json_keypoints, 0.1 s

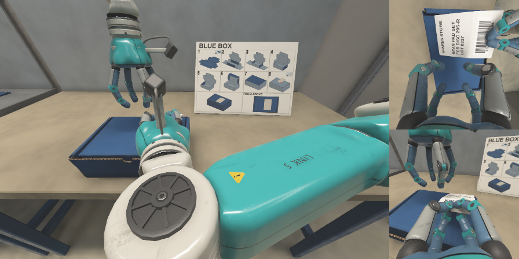R 401 70 937, 95 25 -17, 6 -70 -71, 0, tips 0 -6 122, 7 0 121, 0 4 123, -6 0 122. L 470 137 957, -13 0 -99, -70 -70 9, 50, tips 0 32 123, 31 0 123, 0 -32 123, -32 0 123. Base. Head 0 36. Camera 164 0 1088, 81 0 -59, 0 -100 0
{"right": {"points": [286.5, 39.9, 957.2, 400.2, 77.3, 943.8, 401.4, 63.4, 929.5], "thumb": [0.0, -6.4, 121.5], "index": [7.3, 0.0, 120.9], "middle": [0.0, 4.5, 123.0], "ring": [-6.0, 0.0, 122.4]}, "left": {"points": [484.7, 137.1, 1075.8, 445.1, 112.1, 959.9, 494.3, 161.4, 953.6], "thumb": [0.0, 31.7, 122.9], "index": [31.5, 0.0, 123.0], "middle": [0.0, -31.6, 123.3], "ring": [-31.7, 0.0, 123.1]}, "base": [0.0, 0.0, 0.000], "head": [0.000, 0.629]}

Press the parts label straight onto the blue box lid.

{"right": {"points": [287.7, 67.1, 956.0, 401.0, 105.0, 940.7, 402.0, 91.0, 926.5], "thumb": [0.0, 4.7, 114.6], "index": [-8.7, 3.0, 110.9], "middle": [-1.0, -27.5, 92.1], "ring": [18.1, 0.0, 103.4]}, "left": {"points": [489.6, 130.4, 1072.9, 446.9, 105.7, 958.0, 496.6, 154.7, 950.4], "thumb": [0.0, 31.9, 122.9], "index": [31.8, 0.0, 123.1], "middle": [0.0, -31.9, 123.3], "ring": [-32.0, 0.0, 123.2]}}
